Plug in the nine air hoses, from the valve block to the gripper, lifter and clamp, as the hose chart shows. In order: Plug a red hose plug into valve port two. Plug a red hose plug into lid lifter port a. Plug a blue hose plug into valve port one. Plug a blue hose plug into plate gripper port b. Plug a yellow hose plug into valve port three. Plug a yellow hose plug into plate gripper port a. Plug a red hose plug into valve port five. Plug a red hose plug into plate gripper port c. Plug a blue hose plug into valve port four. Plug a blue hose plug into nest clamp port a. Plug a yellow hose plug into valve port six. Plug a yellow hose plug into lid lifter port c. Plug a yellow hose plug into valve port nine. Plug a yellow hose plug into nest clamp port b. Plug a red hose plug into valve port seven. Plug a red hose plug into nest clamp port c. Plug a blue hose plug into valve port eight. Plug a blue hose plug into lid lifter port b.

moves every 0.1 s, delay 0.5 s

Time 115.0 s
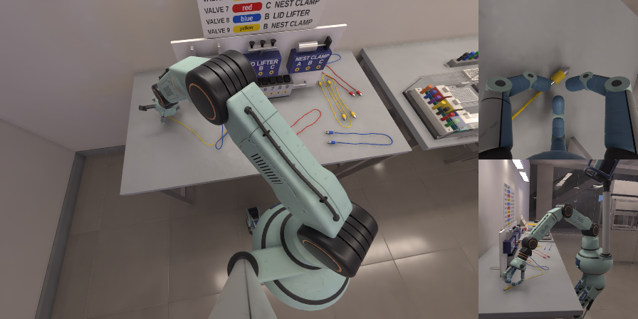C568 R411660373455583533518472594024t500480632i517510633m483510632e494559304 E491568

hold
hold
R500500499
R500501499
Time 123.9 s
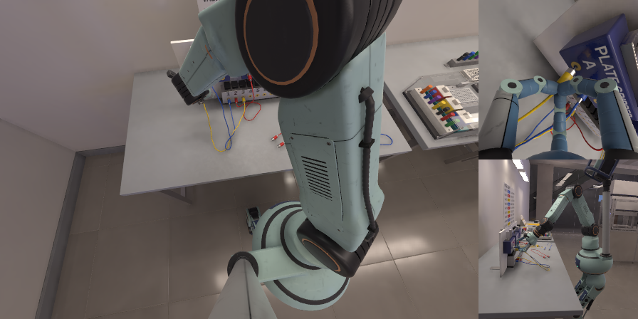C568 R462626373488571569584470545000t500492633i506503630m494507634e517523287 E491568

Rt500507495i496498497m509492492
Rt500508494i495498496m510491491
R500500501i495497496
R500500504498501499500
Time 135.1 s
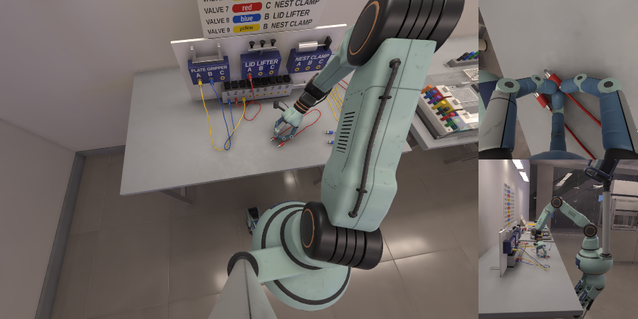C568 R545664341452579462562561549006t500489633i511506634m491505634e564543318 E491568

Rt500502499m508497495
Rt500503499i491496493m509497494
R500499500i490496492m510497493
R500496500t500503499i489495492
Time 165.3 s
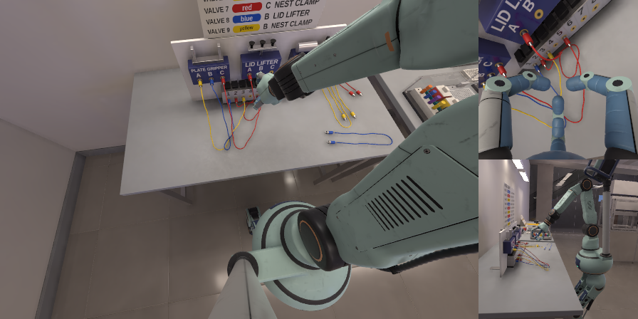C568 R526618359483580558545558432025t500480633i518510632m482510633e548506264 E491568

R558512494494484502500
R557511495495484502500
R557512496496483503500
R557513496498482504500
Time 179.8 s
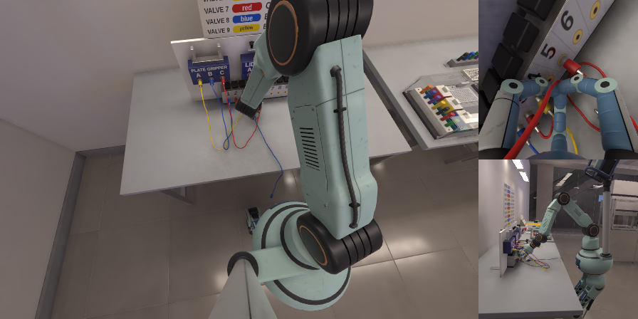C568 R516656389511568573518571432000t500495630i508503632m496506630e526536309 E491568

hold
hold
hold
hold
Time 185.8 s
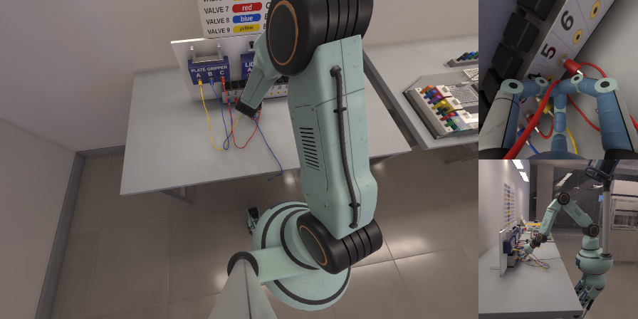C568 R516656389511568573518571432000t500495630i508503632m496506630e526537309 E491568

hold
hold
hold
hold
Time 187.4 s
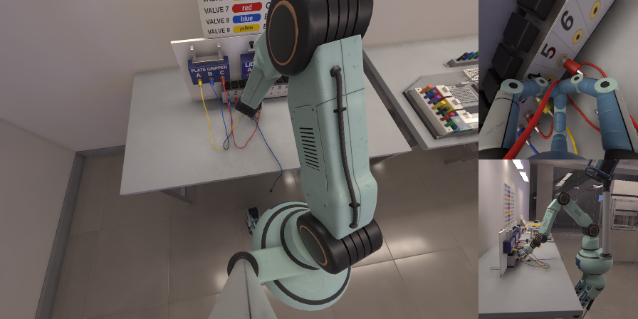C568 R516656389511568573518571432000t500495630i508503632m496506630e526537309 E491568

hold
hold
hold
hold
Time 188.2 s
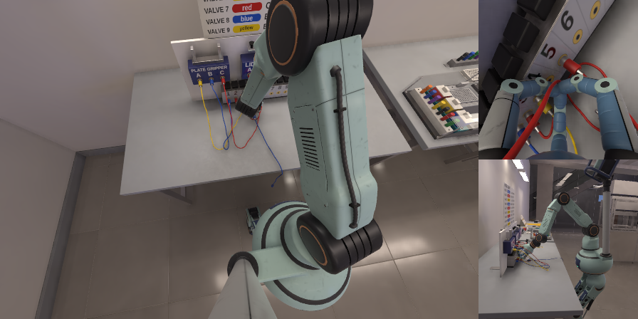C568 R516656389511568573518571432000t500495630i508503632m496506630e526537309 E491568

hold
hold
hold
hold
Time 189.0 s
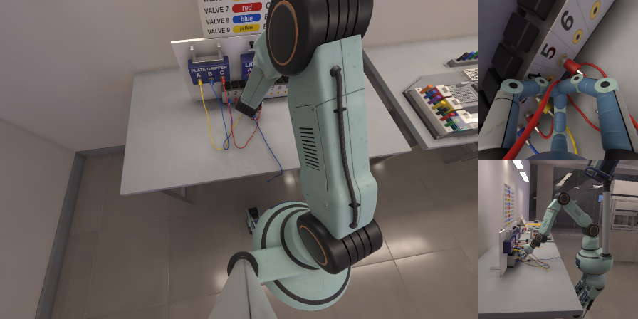C568 R516656389511568573518571432000t500495630i508503632m496506630e526537309 E491568

hold
hold
hold
hold
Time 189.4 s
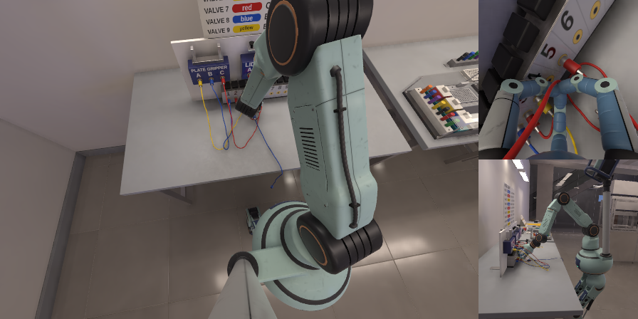C568 R516656389511568573518571432000t500495630i508503632m496506630e526537309 E491568

hold
hold
hold
hold
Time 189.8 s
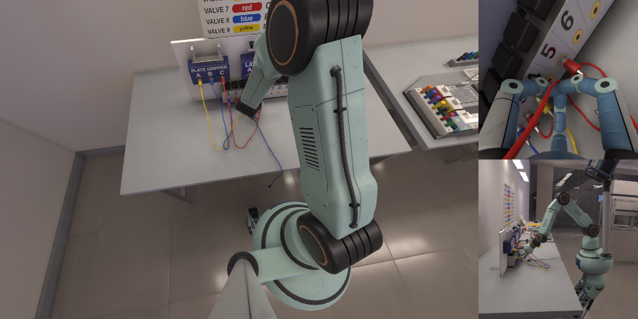C568 R516656389511568573518571432000t500495630i508503632m496506630e526537309 E491568

hold
hold
hold
hold
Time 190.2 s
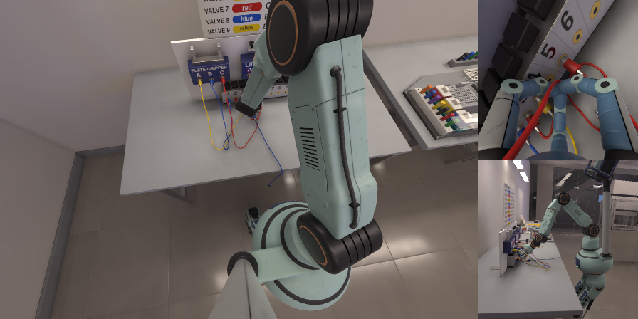C568 R516656389511568573518571432000t500495630i508503632m496506630e526537309 E491568

R501496491t500504497i489495492m507493493
R503490481t500496500i497500496m499497498
R504484471500499499500t500486504i507506500m489504502
R506479465499496498500t500483503i511509501m485507502
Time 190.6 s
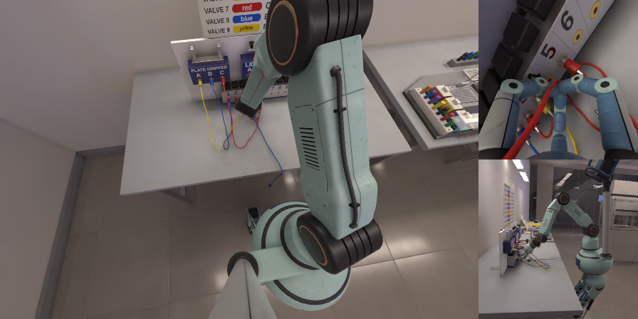C568 R516656389511568573518571432000t500495630i508503632m496506630e526537309 E491568

R508471465498490495500i511508502
R508463470497483491500
R508460478497479489500
R507461485498478488500
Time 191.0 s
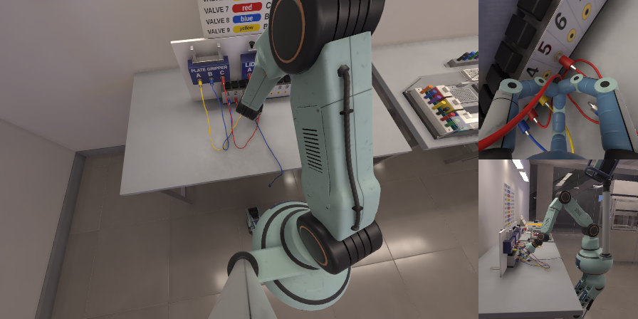C568 R517654384511568573518571432000t500493630i509503631m494504630e527534306 E491568

R507463487499478487500
R507463487500478486500
R508466488501478486500
R509467489502479485500
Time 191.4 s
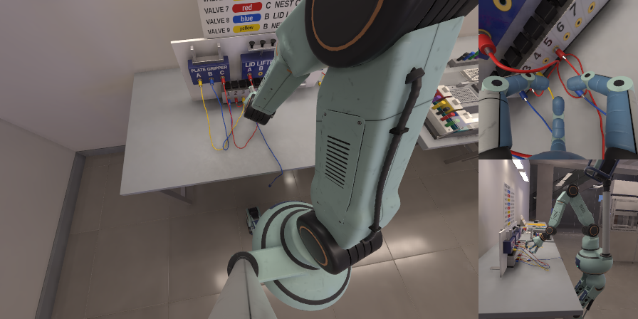C568 R520640370504569573537566435029t500477633i519511632m481511632e533520293 E491568

R510468493504481484500
R510470495505481484500
R511473495504481483500
R511478493503482483500
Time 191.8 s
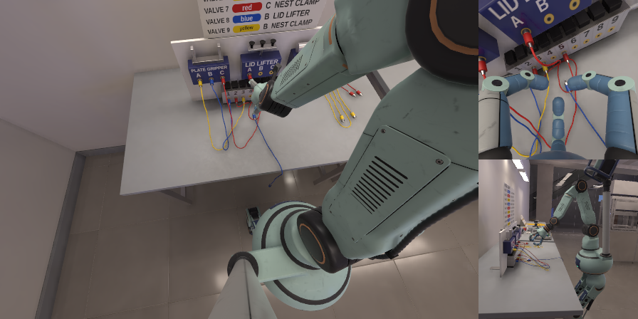C568 R523623364494569572569555453030t500477633i520512632m480512632e543510275 E491568

R508488485498480483500
R507498478493479482500
R509497479494479481500
R510494482496479482500
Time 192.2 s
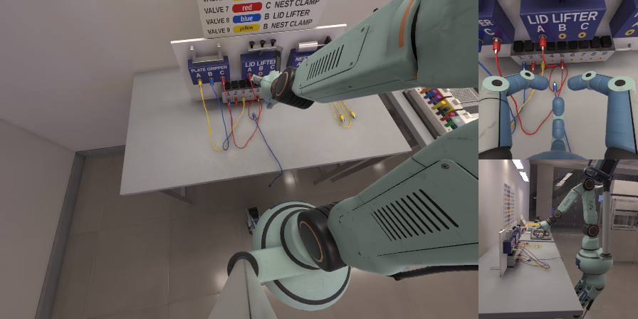C568 R527610361489567573591537480030t500477633i520512633m480512632e549505259 E491568

R509498481495478483500
R507505481493479484500
R506514481491479484500
R505523480489479484500
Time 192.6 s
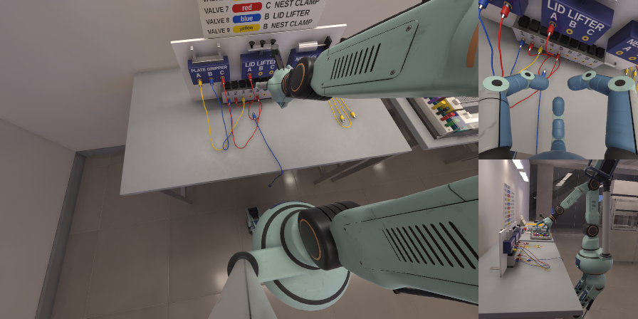C568 R530605353486573566599511509030t500477633i520512633m480512632e552503248 E491568

R504529479487479486500
R504533478485479487500
R504534477484480489500
R504534476484481490500
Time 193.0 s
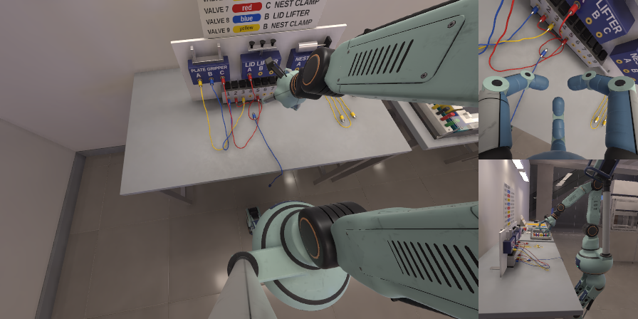C568 R534606345486582556591488540030t500477633i520512633m480512632e553503241 E491568

R505532475483480490500
R506530476483480491500
R506529478484480493500
R505527480484480494500
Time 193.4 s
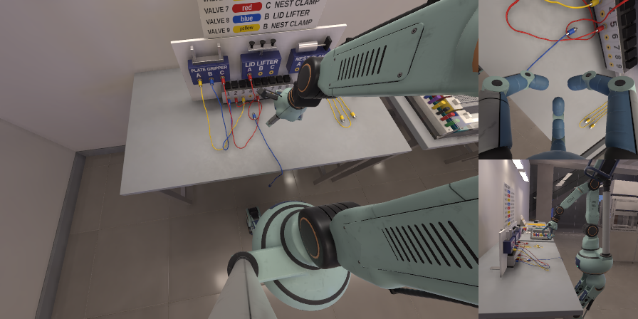C568 R536619334490593534570482569030t500477633i520512633m480512632e552503247 E491568

R504525483485482495500
R504524487487484496500
R503524490490487497500
R502524493493491498500
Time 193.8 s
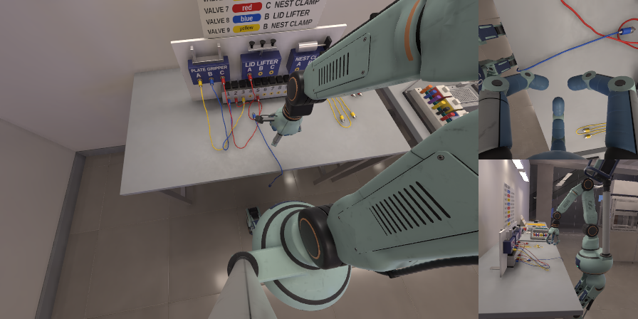C568 R538634323497600508543494590030t500477633i520512633m480512632e550505260 E491568

R501521495496495499500
R501515497497497499500
R501508499
hold
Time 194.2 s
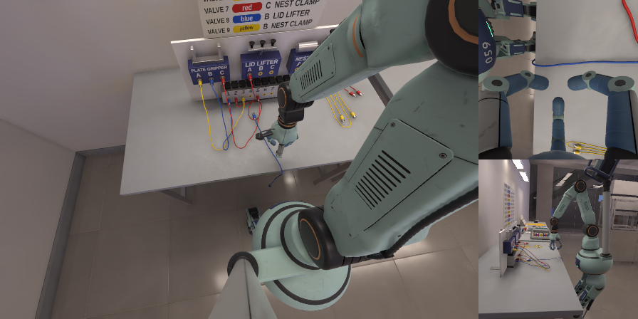C568 R540645315505599488518511598030t500477633i520512633m480512632e547509275 E491568

hold
hold
R500507500501498500500
R501515500501495500500
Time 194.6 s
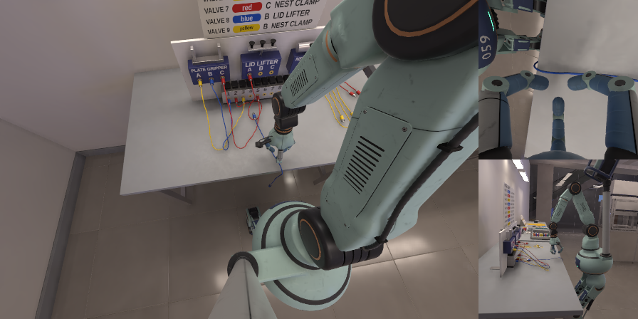C568 R541653313508598481511518598030t500477633i520512633m480512632e544514285 E491568

R501518500500493500500
R501518500500494500500
R501515500500497500500
R500512500
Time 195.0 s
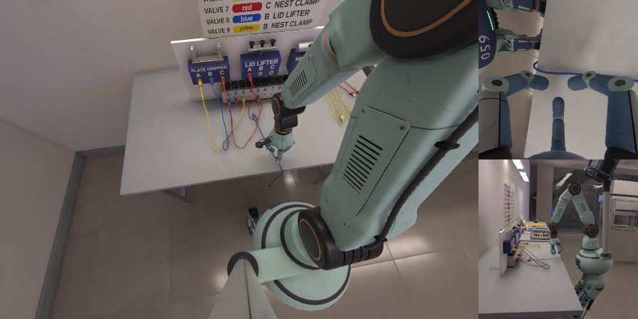C568 R541654314508598482510517598030t500477633i520512633m480512632e544515286 E491568

R500509500
R500506500
R500503500
hold
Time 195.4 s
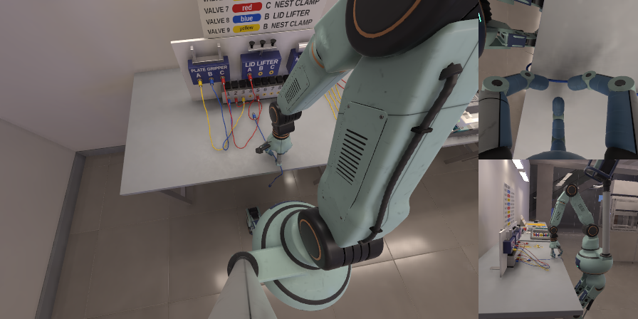C568 R542661314510598483502517599030t500477633i520512633m480512632e543518292 E491568

hold
hold
hold
hold
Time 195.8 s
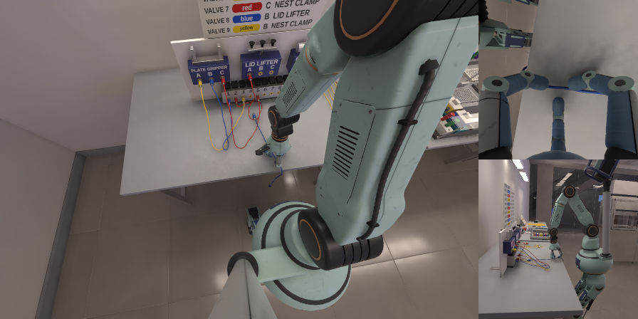C568 R542665314510598483502517599030t500477633i520512633m480512632e542521296 E491568

hold
R500502500
R500504500
R500504500
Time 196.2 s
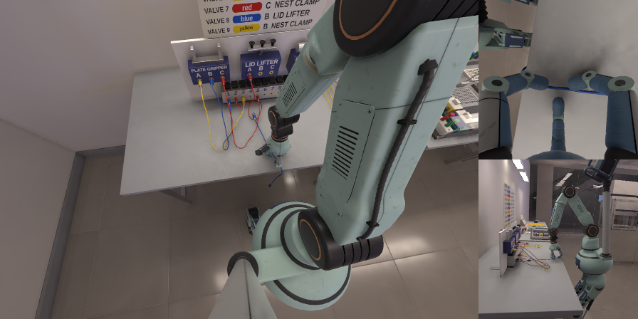C568 R542665314510598483502517599030t500477633i520512633m480512632e542521296 E491568

R500503500t500503500i499499500m501499500
R500502500t500506500i496497500m504497500
Rt500506500
Rt500505500i496498501m504498500
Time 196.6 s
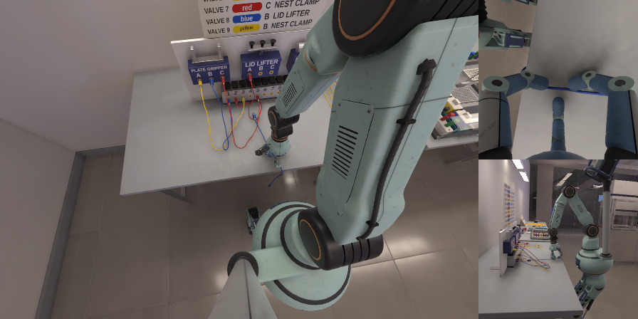C568 R542665314510598483502517599030t500477633i520512633m480512632e542522297 E491568

Rt500504500i496498501m504498500
Rt500503500i496498501m504498500
Rt500504500i496498500m504498500
Rt500504500i496498500m504498500
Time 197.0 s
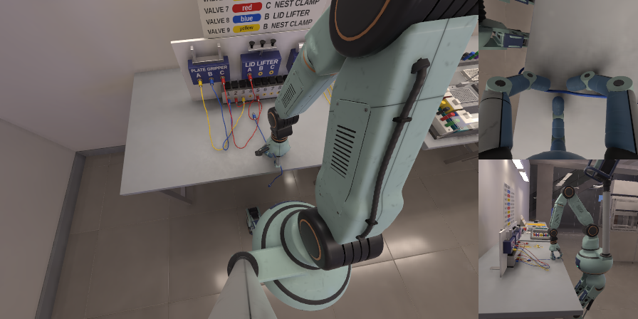C568 R541666314510598483502517599024t500481633i517510632m482510633e541522298 E491568

Rt500505500i496498500m504498500
Rt500505500i496498500m504497500
R500501500t500505500i496498500m505497500
R500502500t500506499i495497500m505497499
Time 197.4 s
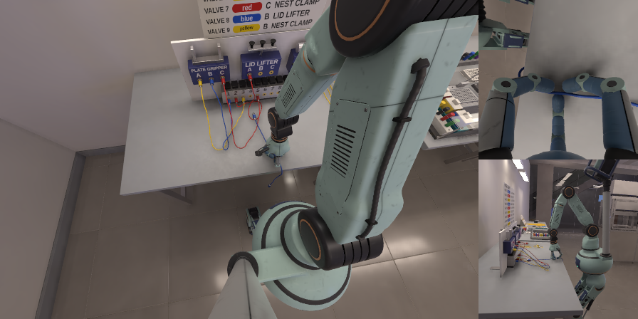C568 R541666314510598483502517599014t500486633i513507633m487508633e541522298 E491568

Rt500502499m506496499
R500502499t500503498i499499499m503498498
Rt500505496i496498497m506496496
Rt500508495i493497495m508495494
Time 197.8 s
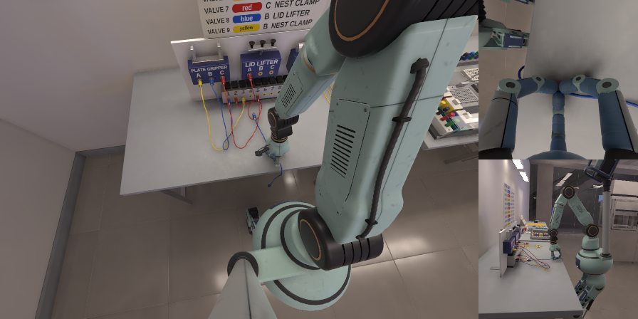C568 R542667314510598483502517599005t500490634i509505633m490506634e541523298 E491568

Rt500508494i492496494m509494493
Rt500508495
hold
Rm509495494
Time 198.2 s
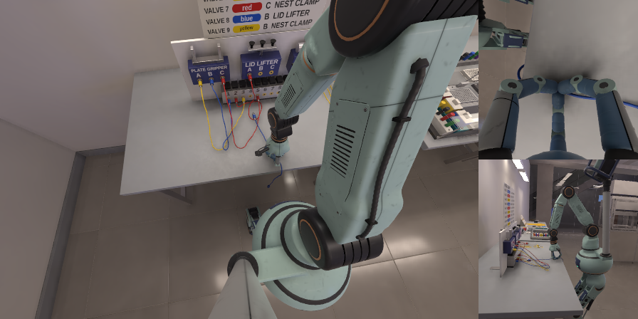C568 R541667314510598483502517599002t500491634i508504633m491505634e541523298 E491568

hold
hold
R500498501
R502490505
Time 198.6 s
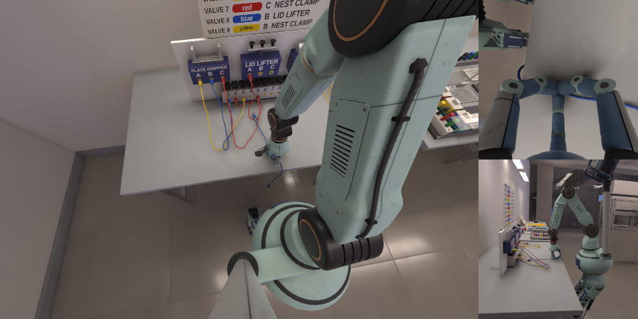C568 R541667314510598483502517599000t500493633i507504632m492505633e541523298 E491568

R505481511
R508476519
R510475527
R513476536
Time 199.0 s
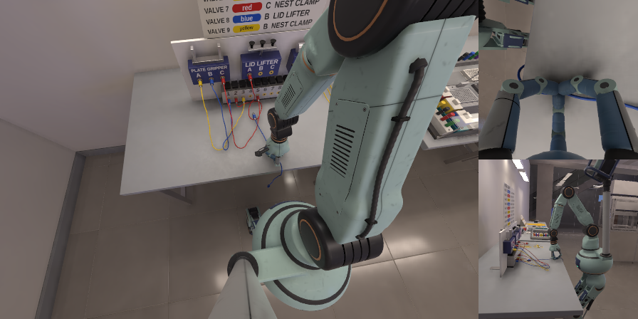C568 R541667313510598483502517599000t500494633i507504632m492505633e541523298 E491568

R516477543
R518480546
R520484547
R521491546
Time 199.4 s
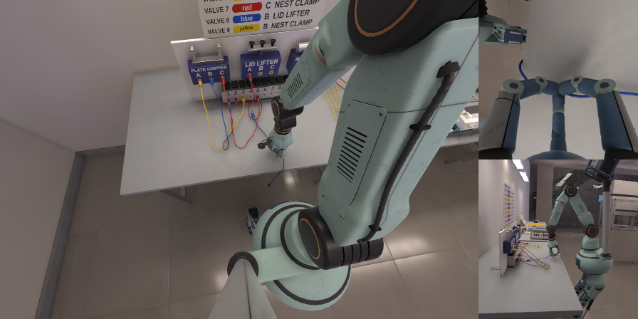C568 R544658320510598483502517599000t500494633i507504632m492505633e544519294 E491568

R522498545
R524501545
R525501544
R528500542
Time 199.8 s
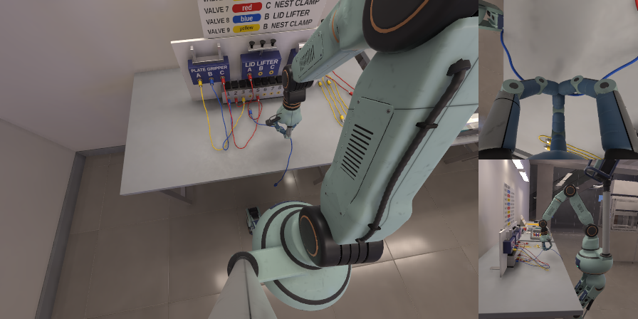C568 R551649338509598483502517599000t500494633i507504632m492505633e548519294 E491568

R532501538
R538503531t500505496i493496496m507495495
R543506523t500505497i494497497
R545513512t500505496i493496496
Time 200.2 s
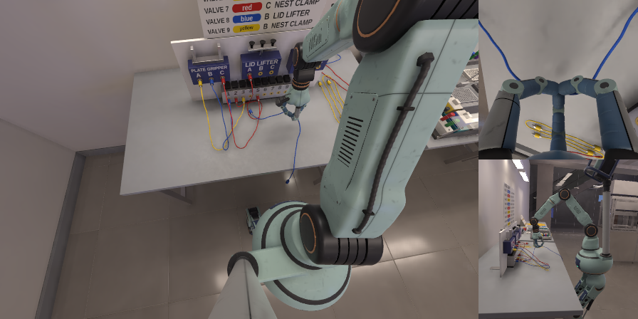C568 R561647358509598482502518598000t500494633i507504632m492505633e552526303 E491568

R545520502t500506496i493496495m508495494
R539523498t500504497i495497497m506496496
R532522497t500503498i496498498m504497497
R523522497
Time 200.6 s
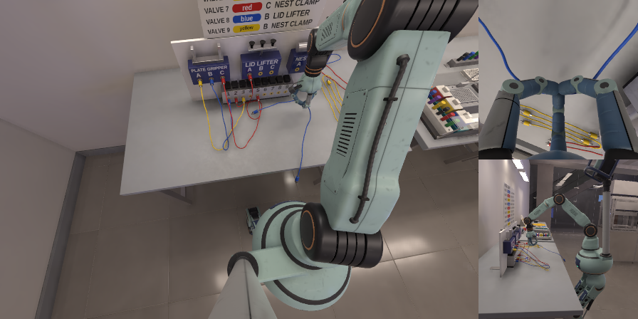C568 R577648373509598482502517598000t500494633i507504632m492505633e559536313 E491568

R517521498
R509513499
hold
hold
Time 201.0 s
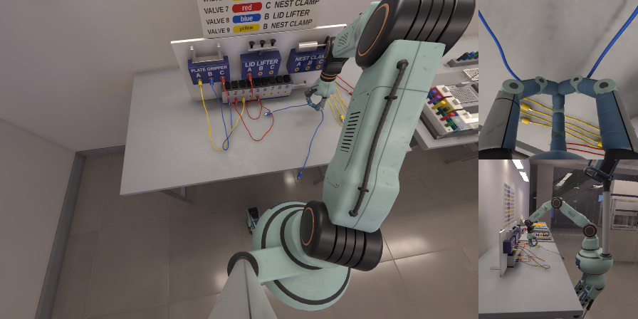C568 R595657374509598483502517598000t500494633i507503632m492505633e568543317 E491568

hold
hold
hold
hold
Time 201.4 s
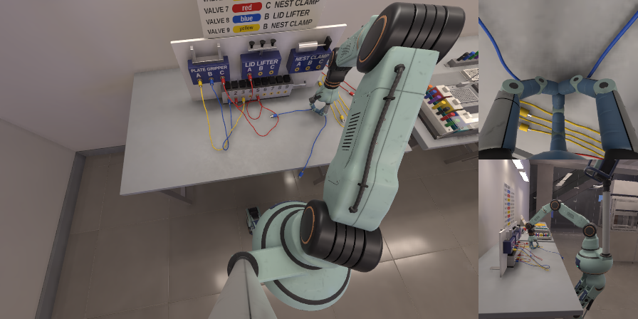C568 R601664374510598483502517599000t500494633i507503633m492505633e573549320 E491568

hold
hold
hold
hold
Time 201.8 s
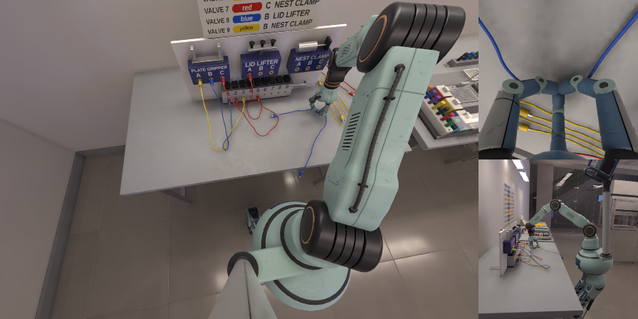C568 R601663374510598483502517599000t500494633i507503633m492505633e573548320 E491568

hold
hold
R500502500
R500503500t500498499i501501499m500499498
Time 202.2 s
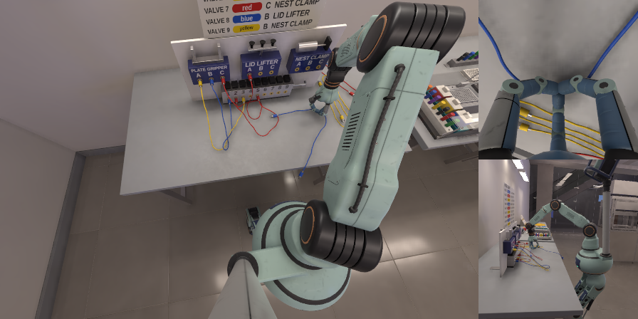C568 R601663374510598483502517599000t500494633i507503633m492505633e573548320 E491568

R500503501t500487500i511507500m490505499
R500502501t500477501i519512500m482510499
Rt500477500i519513501m482511500
Ri513508500
R500499500t500495499
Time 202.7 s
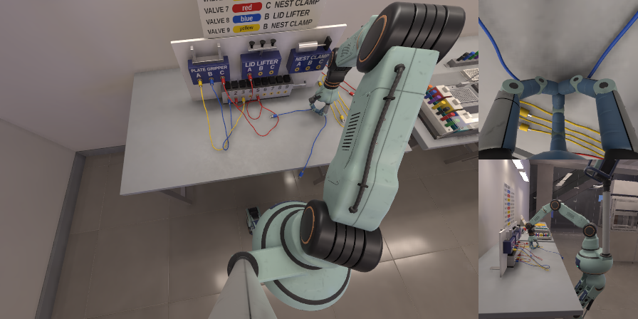C568 R601664374510598483502517599000t500494633i507503633m492505633e573549320 E491568

R500496500i502501500m498501500
R500491500
R500485499
R500480499
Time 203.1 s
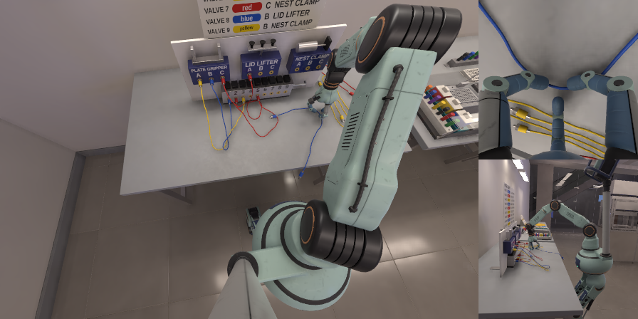C568 R601665374510598483502517599036t500473634i522513633m478513632e573549320 E491568

R500478500
R500485501
hold
hold
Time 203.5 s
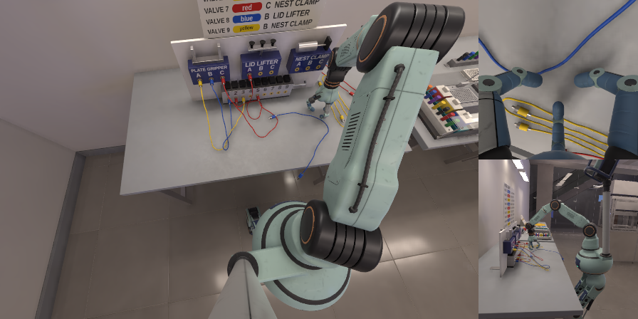C568 R601663374510598483502517599048t500468633i528516633m472516633e573548319 E491568

hold
hold
hold
hold
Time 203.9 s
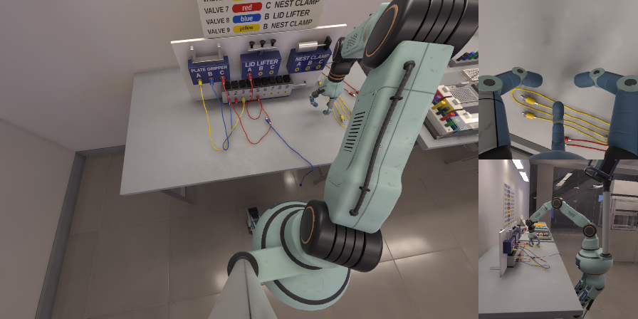C568 R601655374510598483502517599048t500468633i528516633m472516633e572544317 E491568

hold
hold
hold
hold
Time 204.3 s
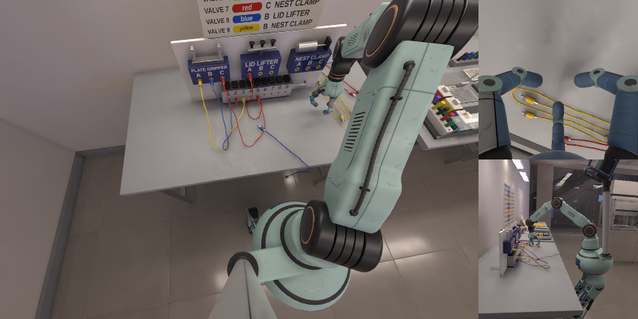C568 R601655374510598483502517599048t500468633i528516633m472516633e572544317 E491568

hold
hold
hold
hold
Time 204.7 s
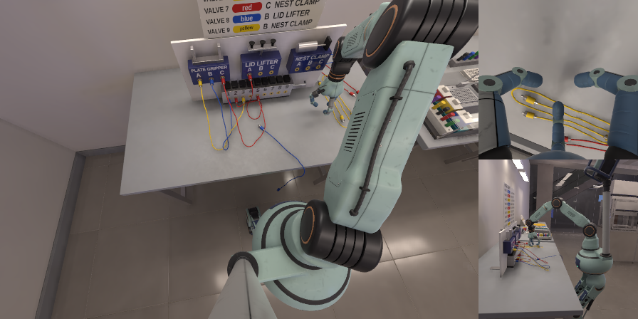C568 R601655374510598483502517599048t500468633i528516633m472516633e572544317 E491568

hold
hold
hold
hold
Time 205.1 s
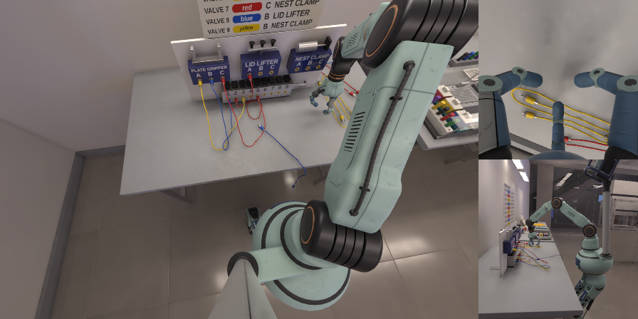C568 R601655374510598483502517599048t500468633i528516633m472516633e572544317 E491568

hold
hold
hold
hold
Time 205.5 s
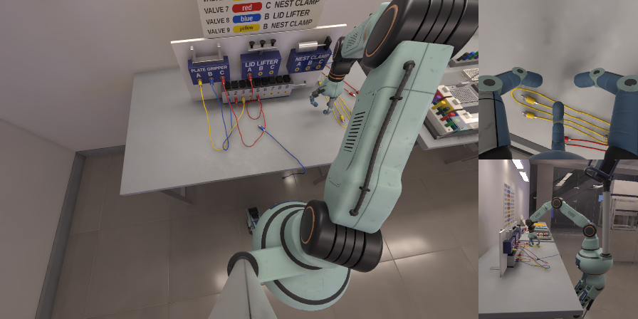C568 R601655374510598483502517599048t500468633i528516633m472516633e572544317 E491568

hold
hold
hold
hold
